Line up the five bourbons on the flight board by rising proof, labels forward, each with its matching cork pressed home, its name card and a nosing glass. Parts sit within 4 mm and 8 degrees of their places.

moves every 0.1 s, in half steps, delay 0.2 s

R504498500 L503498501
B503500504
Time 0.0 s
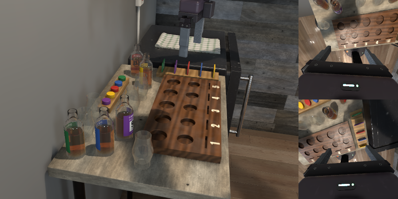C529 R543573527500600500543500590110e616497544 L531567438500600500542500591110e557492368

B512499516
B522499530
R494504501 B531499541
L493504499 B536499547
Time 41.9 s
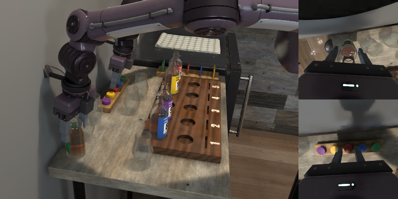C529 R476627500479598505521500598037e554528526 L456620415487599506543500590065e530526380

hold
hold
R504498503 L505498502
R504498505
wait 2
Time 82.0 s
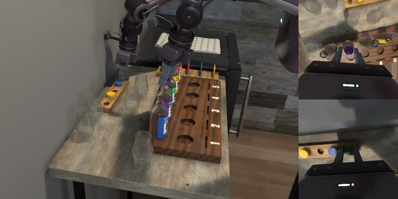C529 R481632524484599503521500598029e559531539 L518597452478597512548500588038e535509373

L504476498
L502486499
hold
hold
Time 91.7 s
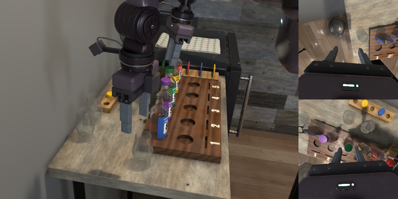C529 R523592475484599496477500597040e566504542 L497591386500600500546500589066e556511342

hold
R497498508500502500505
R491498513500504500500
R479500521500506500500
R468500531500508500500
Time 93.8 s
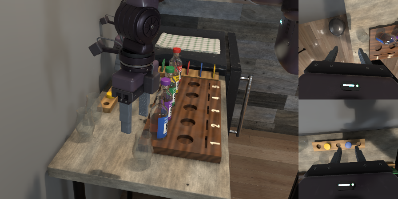C529 R478618512480598504520500598042e557524535 L497591386500600500546500589066e556511341

R506542499
R505530502
R504522503
R504514503
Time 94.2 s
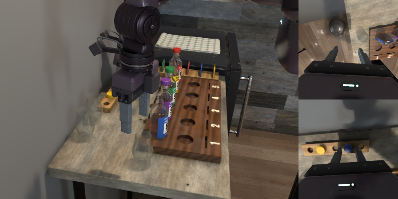C529 R479629512480598505520500598042e556530534 L497591386500600500546500589066e556511341

R503506501
R503500501
hold
R503498501500502500500
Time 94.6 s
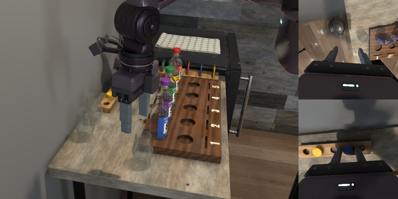C529 R479632512480598505520500598042e556532534 L497591386500600500546500589066e556511341

R503498501
hold
R504498503500500500460
R504498503500500500460
R504498503500500500460
hold
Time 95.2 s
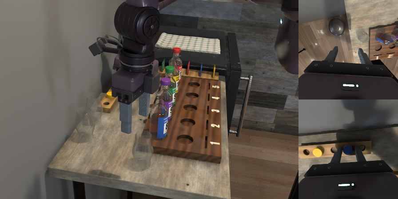C529 R479632512480598505521499598042e556532534 L497591386500600500546500589066e556511341

R504498500498500501470
Re497498495
hold
R503498501
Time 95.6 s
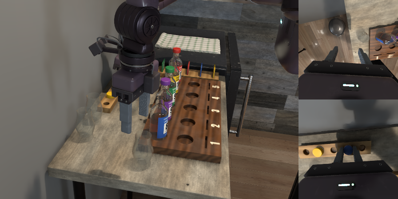C529 R479632512480598504521500598029e556531534 L497591386500600500546500589066e556511341

hold
hold
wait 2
R503492501
R503484501
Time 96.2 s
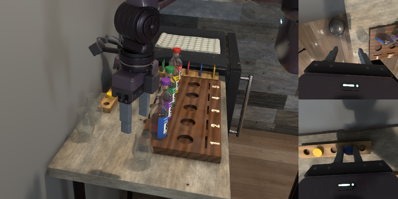C529 R479632512480598504521500598029e556531534 L497591386500600500546500589066e556511341

R503472501
R503462501
R504452498500498500500
R507448492500494500500
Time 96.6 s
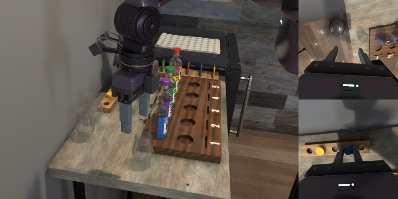C529 R478626512480598504521500598029e557528535 L497591386500600500546500589066e556511341

R509440478500490500500
R510434466500486500500e501460488
R510430462502482499500
R511430459500480500500
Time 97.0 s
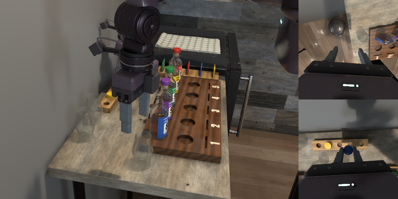C529 R480614507479598503514500599029e558520536 L497591386500600500546500589066e556511341

R516434450500480500500
R519440444500480500500
R523450433499480498500
R524462426499480498500e492476466
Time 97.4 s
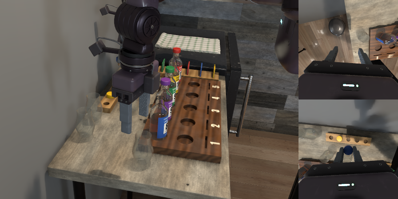C529 R482599496479598500498499600029e559512534 L497591386500600500546500589066e556511341

R524472422500480500500e491480464
R526482421500480500500e491490464
R527486422500482500500e492494461
R527486422500482500500
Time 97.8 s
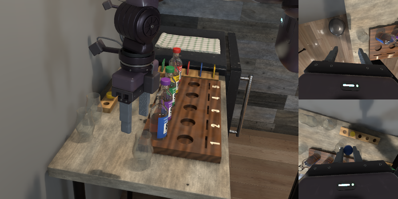C529 R488593478480598497483499598029e558507527 L497591386500600500546500589066e556510342

R524486422498480501500
R524488422498480501500
R526490421500482500500
R528488420500482500500
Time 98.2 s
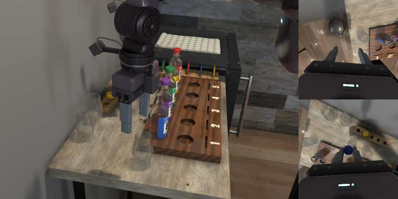C529 R493590461480598494468500595029e557506518 L497591386500600500546500589066e556511342

R537490424500480500500e499492452
R545492429500480500500e500490460
R554494438498482501500e499494471
R559498447498484501500
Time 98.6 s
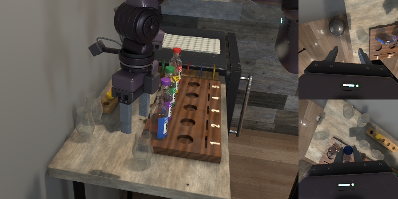C529 R500588443482598492455499589029e557504509 L497591386500600500546500589066e556511342

R555502458500484500500
R544506467499488498500
R531516476499492498500
R520524486500494500500
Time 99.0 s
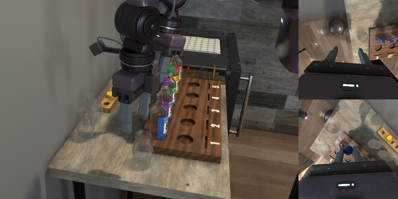C529 R512589432483598489444500583029e557503506 L497591386500600500546500589066e556510342

R511522495
R505514502
R504506503
hold
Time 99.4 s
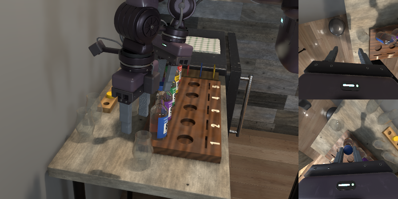C529 R514594431483598489443500582029e556506505 L497591386500600500546500589066e556510342

hold
R501500502
R501502502
R502504499
R502506499
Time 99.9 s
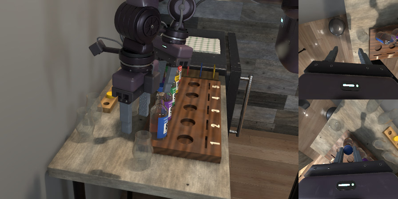C529 R514594431483598489443500582029e556506505 L497591386500600500546500589066e556510342

R502508499
R503508501
R501508502
R502506504
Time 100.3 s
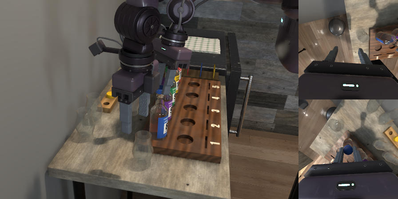C529 R513596430483598489443500582029e555507504 L497591386500600500546500589066e556510342

R504506503
R503508501
R503508501
R504506503
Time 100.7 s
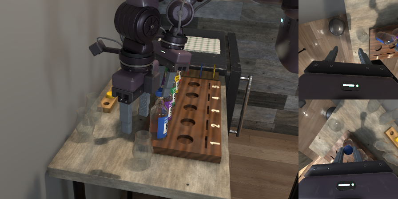C529 R513598430483598488443500582029e555509504 L497591386500600500546500589066e556510342

R504506503
R504506503
R504506503
R504510503
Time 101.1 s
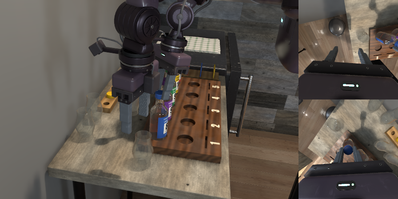C529 R513599430483598488443500582029e554509504 L497591386500600500546500589066e556510342

R503510501
R504512503
Re500502496
hold
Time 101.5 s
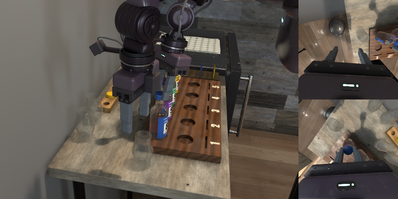C529 R513600430483598488443500582029e554510504 L498591386500600500546500589066e556510342

hold
R502508504
R502504504
R504500503
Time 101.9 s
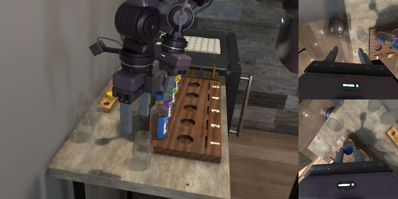C529 R513600430483598488443500582029e555509503 L497591386500600500546500589066e555510342

R504496503
R504494503
R503492501
R504492500
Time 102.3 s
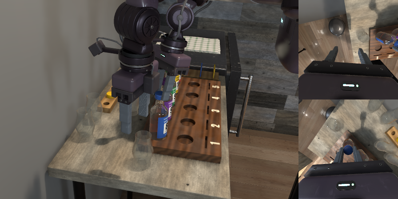C529 R513600430483598488443500582029e555509504 L497591386500600500546500589066e556510342

hold
hold
hold
R501500502
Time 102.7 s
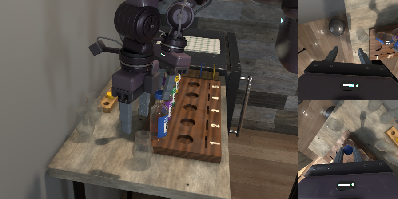C529 R513599430483598489443500582029e555508503 L497591386500600500546500589066e556510342

R503502501
R503502501
R503502501
hold
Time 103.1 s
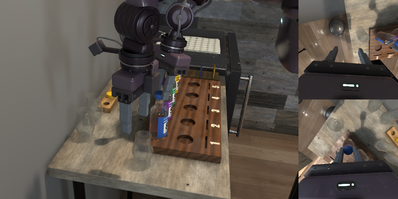C529 R513600430483598489443500582029e555509503 L497591386500600500546500589066e556510342

hold
hold
R501502502500500500514
R501502502500500500511
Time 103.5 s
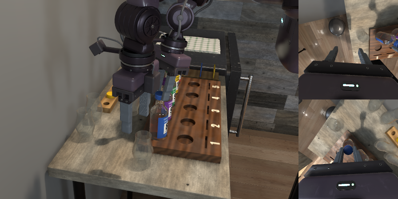C529 R513600430483598489443500582029e555509503 L497591386500600500546500589066e556510342

hold
hold
hold
hold
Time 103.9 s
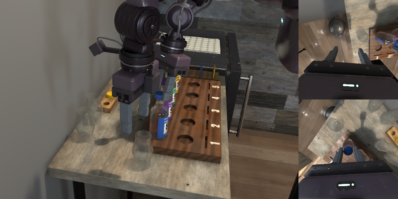C529 R513600430483598489443500582043e555509503 L497591386500600500546500589066e556510342

hold
hold
R504498503
hold
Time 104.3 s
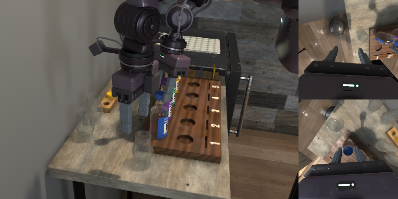C529 R513600430483598489443500582040e555509503 L497591386500600500546500589066e556510342

R504494503
R504488503
R503480501
R504470500
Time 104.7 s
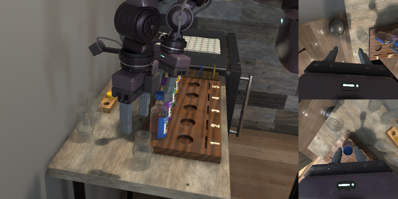C529 R513599430483598489443500582040e555509503 L497591386500600500546500589066e556510342

R505468502
R504476503
R504486503
hold
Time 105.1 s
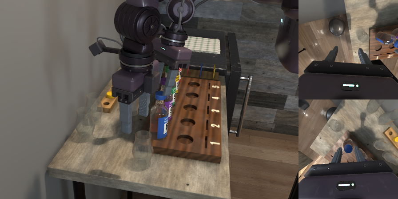C529 R513594430483598489443500582040e556506504 L497591386500600500546500589066e556510342

hold
hold
R501498506500502500505
R495498513500504500500
R486498522498506501500
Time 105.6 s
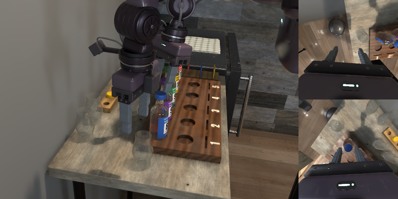C529 R513593430483598489443500582040e556506504 L497591386500600500546500589066e556510342

R478498533498510501500
R468496544500514500505e501498515
R462494554500516500497e502498517
R456496561501518502500e501502520
